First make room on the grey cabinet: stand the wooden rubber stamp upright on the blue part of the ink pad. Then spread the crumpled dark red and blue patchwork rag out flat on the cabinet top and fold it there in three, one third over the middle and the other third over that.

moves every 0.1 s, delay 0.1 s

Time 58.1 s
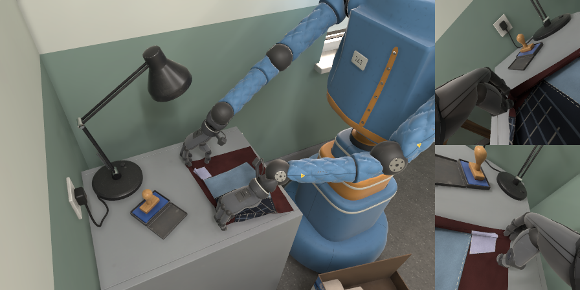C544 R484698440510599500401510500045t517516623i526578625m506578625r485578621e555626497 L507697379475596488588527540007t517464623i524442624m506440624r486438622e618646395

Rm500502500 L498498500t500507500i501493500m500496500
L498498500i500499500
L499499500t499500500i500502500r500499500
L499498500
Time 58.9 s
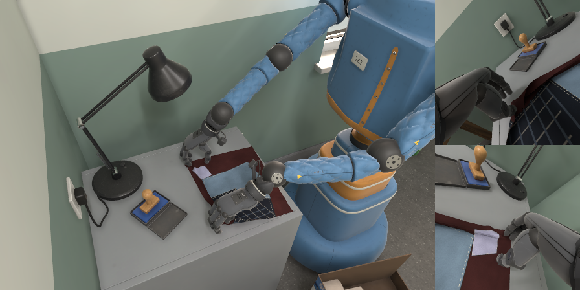C544 R484698440510599500401510500045t517516623i526578625m506578624r485578621e555626497 L505697377475596488587528540025t517474624i525433625m506433624r486433621e615643396

L490499485499497503500t500499500
L490498485499497503500
L491497486498497503500
R503498504 L495491491499497502500
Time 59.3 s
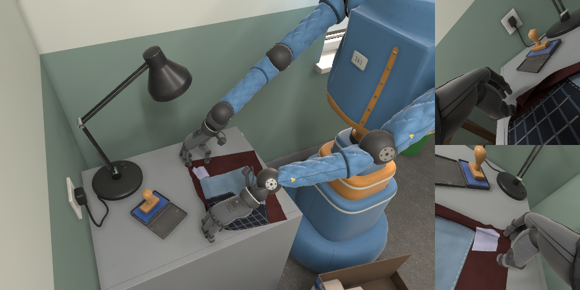C544 R484698440510599500401510500045t517516623i526578625m506579625r485578621e555626497 L500697370472595485584532544024t517473624i525433625m506433624r486433621e608637397

R504492504501500498500m500500501 L500483495t500503500i500497500m500497500r500497500
R506484504500497500500m500499500 L506478501t500509500i501491500m500491500r499491500
R509478502499494502500i500499499 L511477506500501499500t500511500i501490500m500490500r499490500
R513480503499490505500i500498499m500499499 L516481511501503497500e517514489
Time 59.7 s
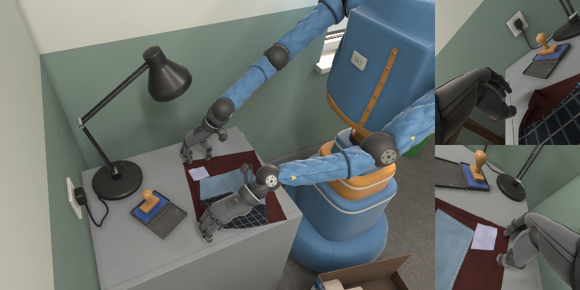C544 R485695440511599500401511499046t517516623i527580626m506579625r485578621e554628501 L498691367471594484582534546030t517476624i526430625m506430624r485429621e609637395

R516483502498486507500 L519486514501504496500e517512489
R518485502498485507500i500499500 L520489515501504496500
R518484502498485507500 L519488515502504497500
R518485503498485507500 L519488515502504496500
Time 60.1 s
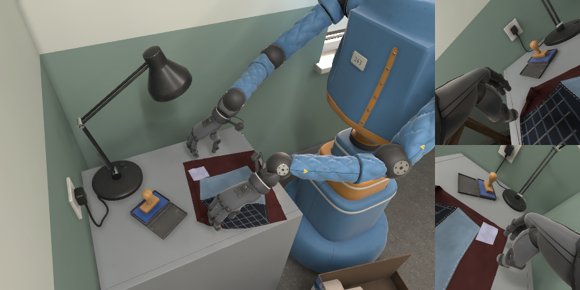C544 R492686441500600499403500477045t517516623i526578625m506578624r485578621e554635516 L507684374475596487586528542046t517484624i526422625m506422624r485422621e618644391

R518485503499485507500e498503526 L519488515502505496500e511503488
R518485502499485507500 L520488515502505496500e511500484
R516486501498486506500 L519490514502504496500e509500488
R511491501499491503500 L511493509e503500494
